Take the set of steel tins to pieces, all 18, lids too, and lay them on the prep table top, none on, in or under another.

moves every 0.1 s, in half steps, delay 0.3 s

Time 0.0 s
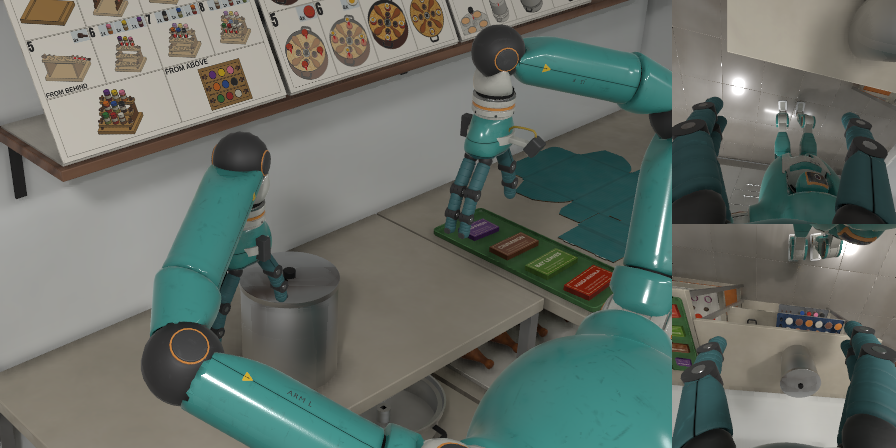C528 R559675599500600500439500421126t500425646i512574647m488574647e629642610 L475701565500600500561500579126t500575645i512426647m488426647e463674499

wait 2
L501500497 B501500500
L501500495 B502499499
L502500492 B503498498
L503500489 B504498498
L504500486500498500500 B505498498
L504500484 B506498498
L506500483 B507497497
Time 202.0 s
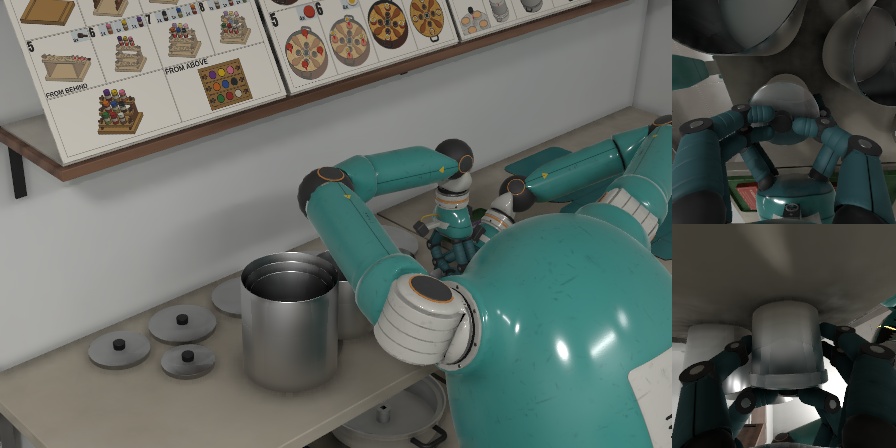C528 R561766688444564448568500427067t500460645i512544646m488544647e663699716 L560757687504600494449507586015t500517630i512485631m488485631e502693641

Lt500489492i500509494m500509494
Lt500484490i500513492m500513492
L498502501t500486491i500512493
L498504501t500484491i500514493m500514493
hold
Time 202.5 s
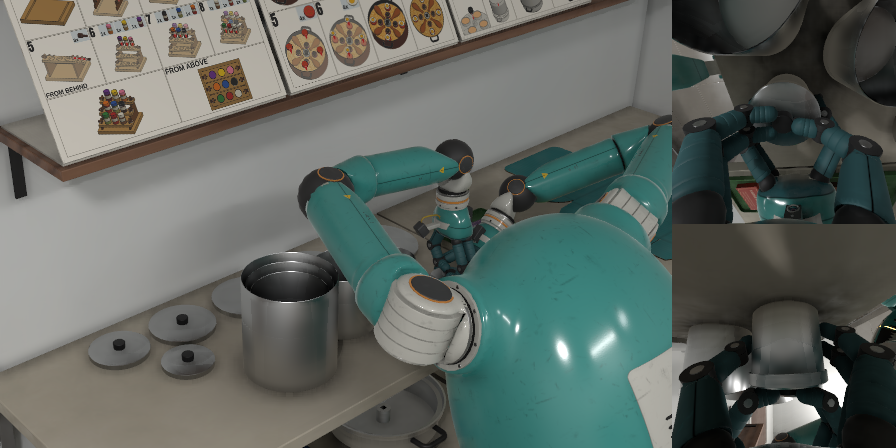C528 R561766688444564448568500427067t500460645i512544646m488544647e663699716 L560757687504600494450507586013t500515628i512485630m488486630e502693641

Lt500485491
L500504500
hold
L500502500
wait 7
L500498500
L500496500
L500494500
L500490500
L500488500
L500488500
L500490500
L500494500
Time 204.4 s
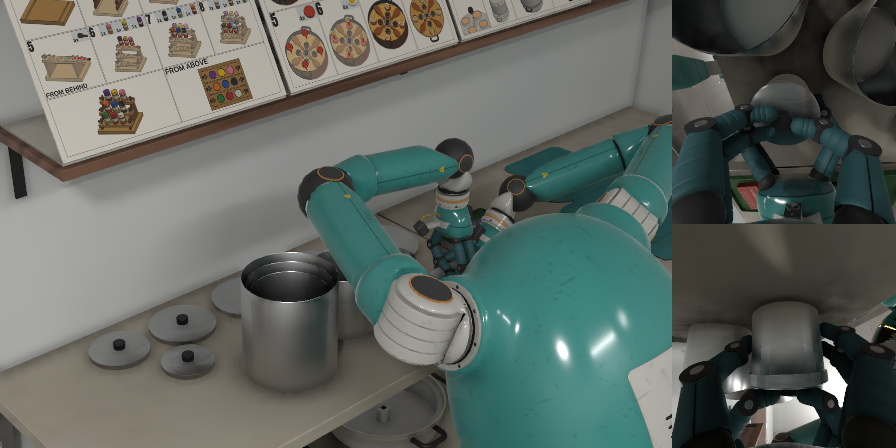C528 R561766688443564448568500427067t500460645i512544646m488544647e663699716 L560756687504600494449507586012t500516629i512486631m488486631e502693641

L500492500
L500492500
L498492501t500485491i500515491m500515491
L498492501
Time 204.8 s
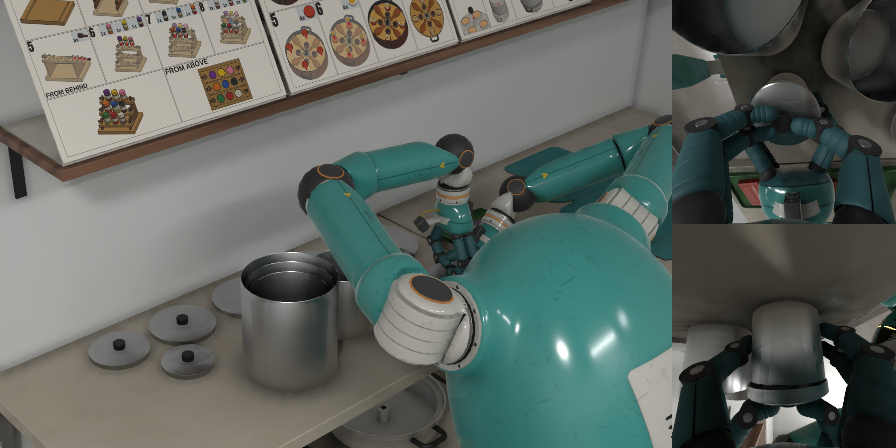C528 R561766688444564448568500427067t500460645i512544646m488544647e663699716 L560754687504600494449507586012t500516629i512486631m488486631e502691641

L500496500
hold
hold
Rt500512499i500490500m500490499 L499484498
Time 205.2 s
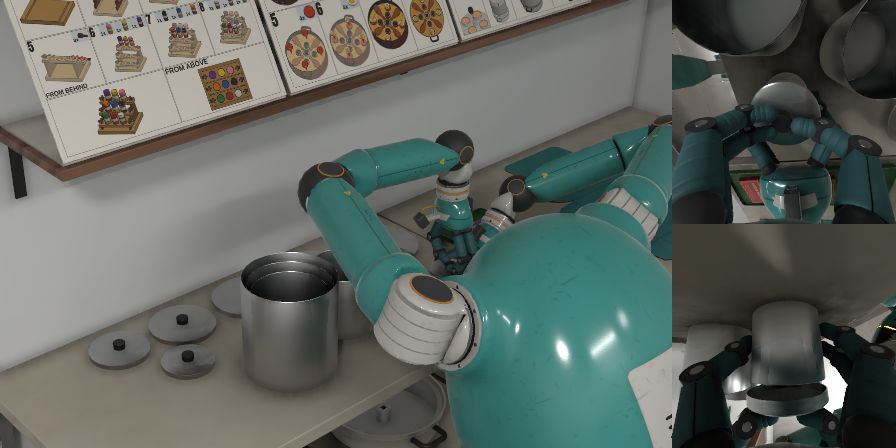C528 R561766688444564448568500427067t500460645i512544646m488544647e663699716 L560752687503600494449507586012t500516629i512486631m488486631e502691641

Rt500499500i500500501m500500501 L496466498
Rt500498500i500501500m500502500 L492448495
Rt500498500i500503500m500503500 L487436489
Rt500497500i500504500m500503500 L473432479
